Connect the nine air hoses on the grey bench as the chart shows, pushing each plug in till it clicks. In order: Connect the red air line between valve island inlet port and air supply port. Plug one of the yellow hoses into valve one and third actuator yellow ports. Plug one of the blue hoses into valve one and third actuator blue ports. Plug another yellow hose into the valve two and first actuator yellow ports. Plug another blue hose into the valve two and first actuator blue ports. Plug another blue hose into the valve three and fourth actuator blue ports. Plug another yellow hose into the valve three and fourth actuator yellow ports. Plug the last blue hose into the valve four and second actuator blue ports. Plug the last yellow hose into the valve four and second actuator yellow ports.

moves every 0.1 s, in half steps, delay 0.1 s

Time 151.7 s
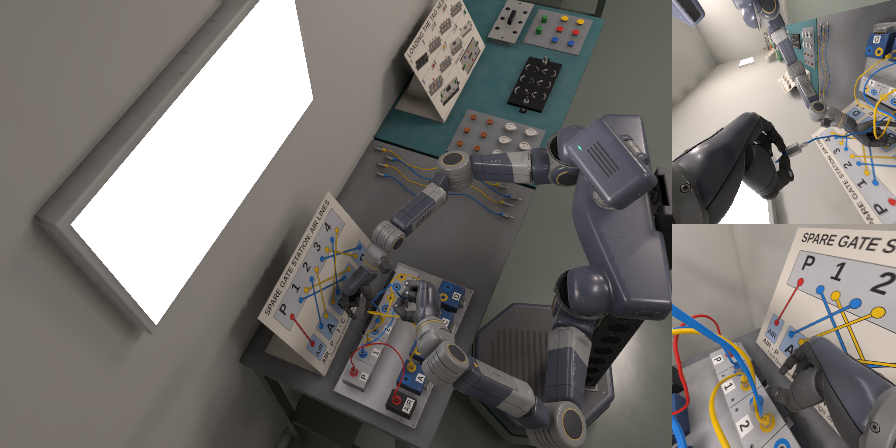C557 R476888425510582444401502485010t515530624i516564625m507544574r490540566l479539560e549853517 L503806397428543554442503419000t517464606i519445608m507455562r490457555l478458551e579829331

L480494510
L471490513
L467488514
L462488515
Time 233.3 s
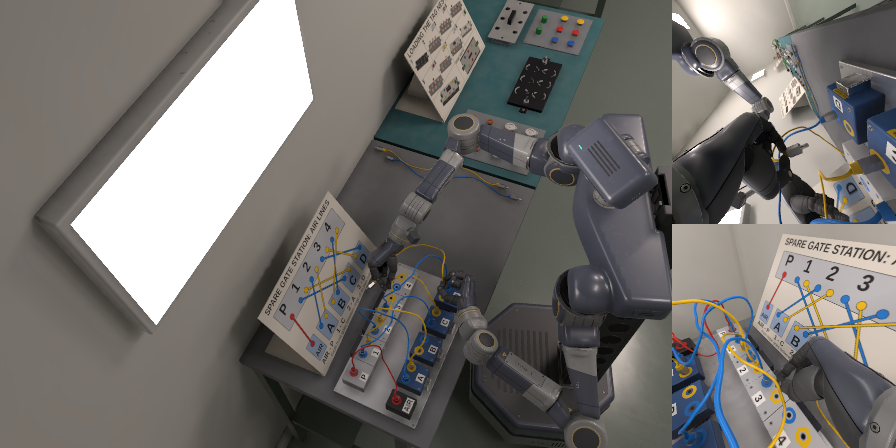C557 R495883443510583445401503486000t515543624i516552625m506544568r490540561l479540555e557844543 L533874442428522566434509425000t516464607i519446608m507455563r490457555l478458551e607879339

Rm500500497r500501497l500501498
Rm500500497r500501498l500501498
Rm500501498r500501498
Rm500501498r500501499l500501499
R503498507t502510496i502489496m500501500r500501500
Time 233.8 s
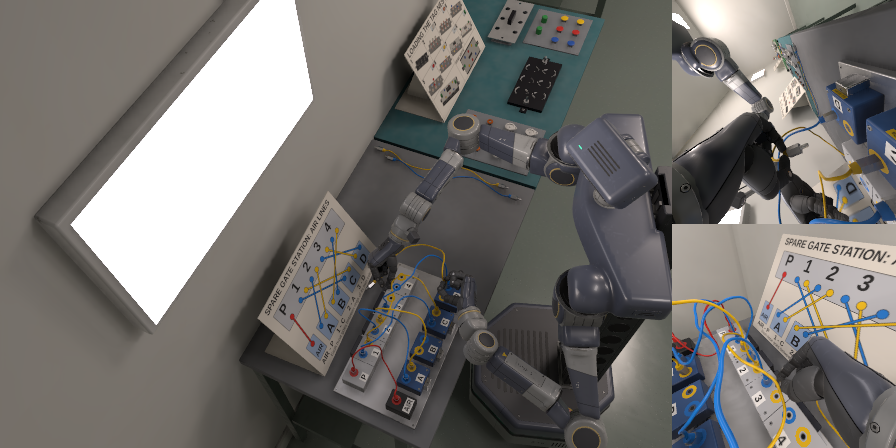C557 R495883443510583445401503486000t515543624i516552625m506544564r490542557l478541552e557844543 L533874442428522566434509425000t516464607i519446608m507455563r490457555l478458551e607879340

R501496516t501501498i500498498m500501503r500499502l501499502
R500492533t501491500i499508500m500497506r500499505l501498506
R498488549t500488500i498511500m500499505r500499508l501498507
R499486565t500490501i499510501m500500503r500499507l500499505e529498540
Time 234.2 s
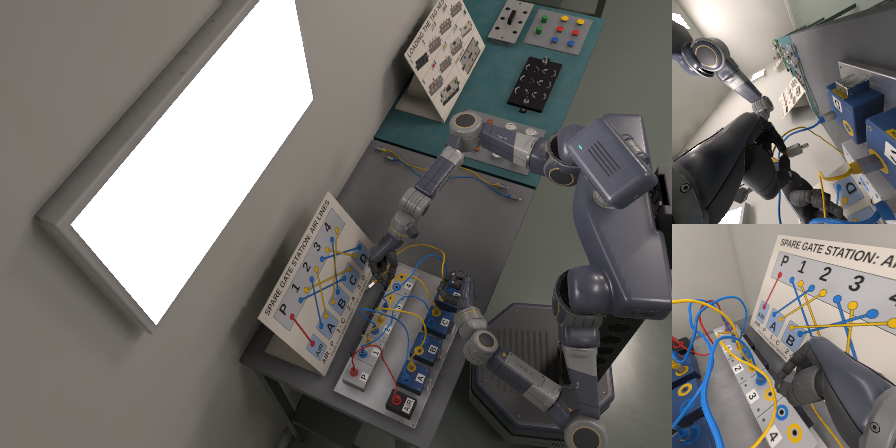C557 R495883448510583445401503486000t515538623i516556625m506543568r490541560l479539555e559844546 L533874442428522566434509425000t516464607i519446608m507455563r490457555l478458551e607879340

R500488580m500500502l500500503e538504546 L504496503
R501494586m500500502e545510550 L503490505
R505500587498498502500m500500502e548518546 L501480504
R507508587498496502500m500500502e549522542 L501470506
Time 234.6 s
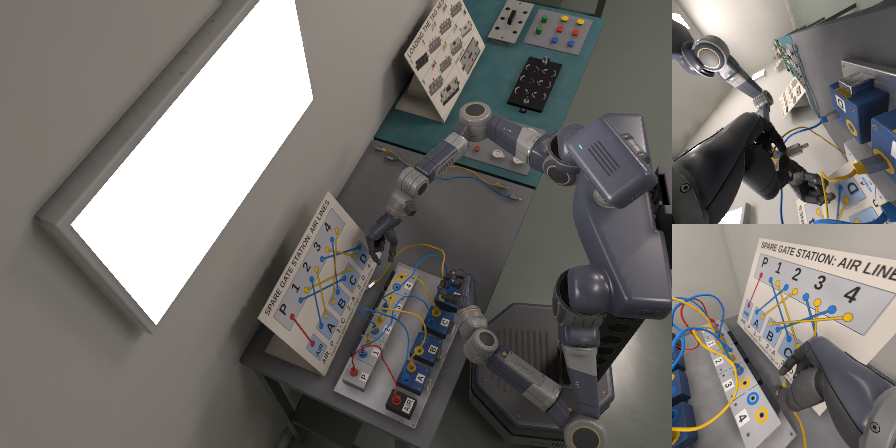C557 R494881465510583445401502486008t515530624i516563626m507543571r490540566l479539559e566845555 L533873442428522566434509425000t516464607i519446608m507455563r490457555l478458551e606879339

R509512587500496502500m500500502 L500458508
R510518584500498502500m500500502 L502450511
R507524575498498502500m500500502 L502444513
R505530564 L500442512
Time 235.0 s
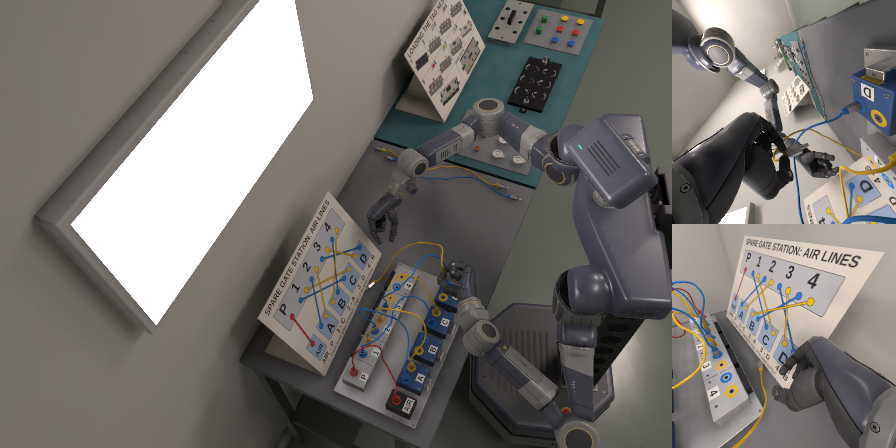C557 R496884483510582444401500483009t515530624i516564626m507543573r490540566l479539559e578851564 L533864444428522566434509425000t516464607i519446608m507455563r490457555l478458551e600874336

R502536549500498500500e523524507 L500444512
R499536535 L499448516
R500530522 L493454523
R500520512 L489460533
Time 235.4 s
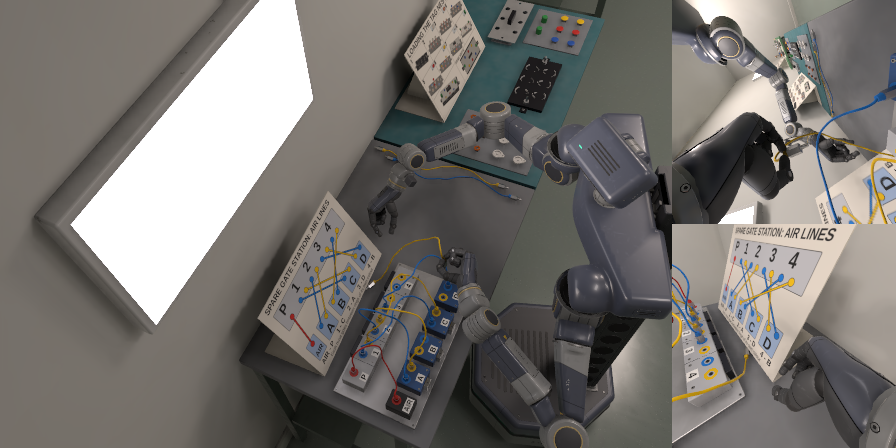C557 R496891493510582443402500482009t515530624i516564626m507543574r490540566l479539559e584857566 L532853447428522566434509425000t516464607i519446608m507455563r490457555l478458551e590864333

R501510506 L486466538
L485470544
L485472546
L482472547502500502500
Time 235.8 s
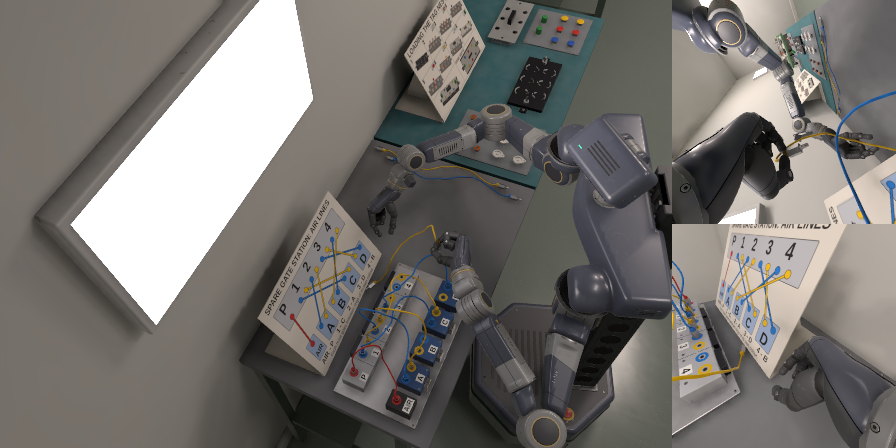C557 R495894495510582443402500482009t515530624i516564626m507543574r490540566l479539559e585859566 L529846455428522566434509425000t516464607i519446608m507455563r490457555l478458551e576853334

L482472547t502490495i502508495
L483474545t502492496i502507496
L483476542i501507496
L486476540
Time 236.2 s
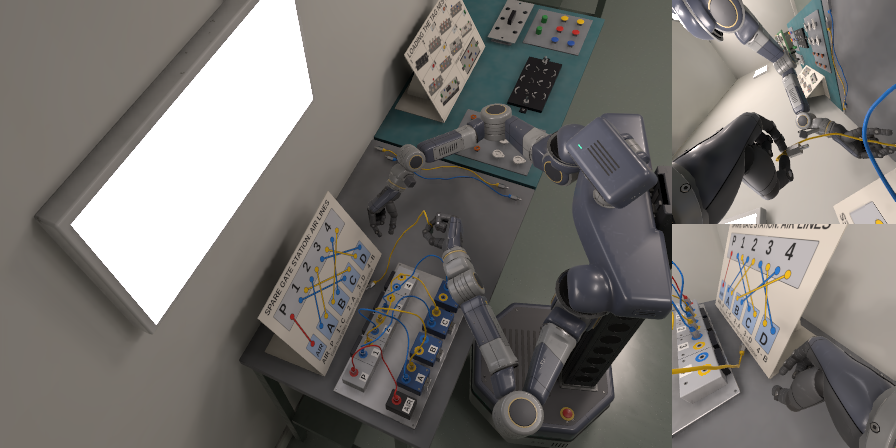C557 R495894495510582444402500482009t515530624i516564626m507543574r490540566l479539559e585859566 L524839467428522566434509425000t517464607i520446608m507455563r490457555l478458551e563840339

L486476538
L486478538e465468532
L489478536e466476536
L489478536e471472531
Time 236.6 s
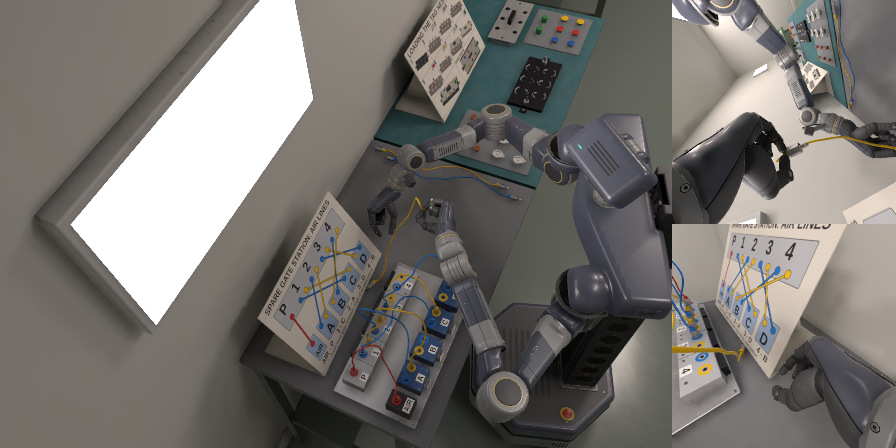C557 R496894495510582444402500482009t515530624i516564626m507543574r490540566l479539559e585859566 L520835475428521566434509425000t517464607i519446608m507455563r490457555l478458551e555831346

L487478534
L487480534
L490478531
L493478525
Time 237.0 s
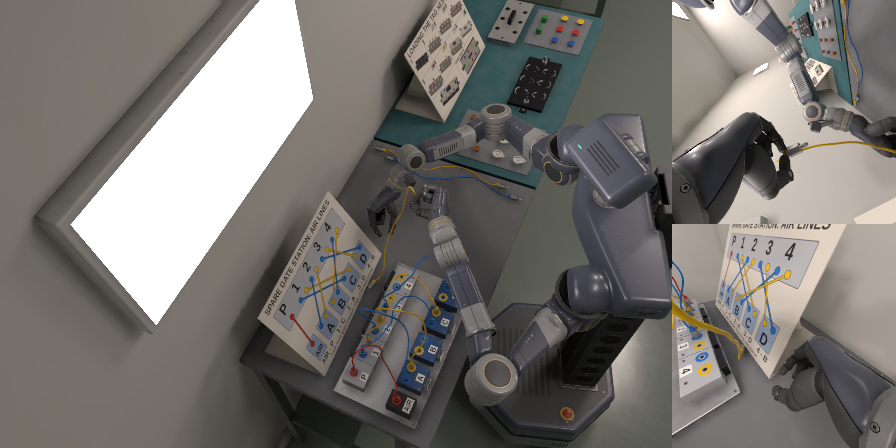C557 R495894495510582443402500482009t515530624i516564626m507543574r490540566l479539559e585859566 L517830482428521566434509425000t517464607i519446608m507455563r490457555l478458551e549824353

L494476519
L497474516
L502474511
L503476507
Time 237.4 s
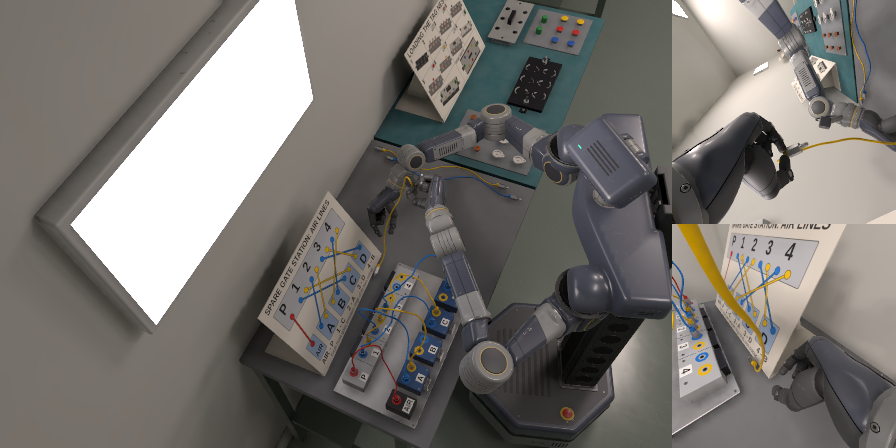C557 R495894495510582443402500482009t515530624i516564626m507543574r490540566l479539559e585859566 L515825487428521566434509425000t517464607i519446608m507455563r490457555l478458551e547818358

L501478504
L502484502e493510507
L502490500e491518504
hold
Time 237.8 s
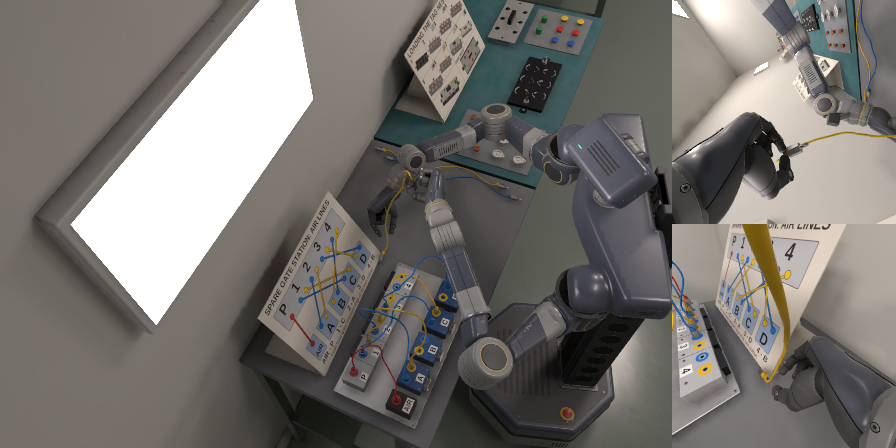C557 R496894495510582443402500482009t515530624i516564626m507543574r490540566l479539559e585859566 L515821489428521566434509425000t517464607i519446608m507455563r490457555l478458551e546816360

L502498498
hold
hold
hold
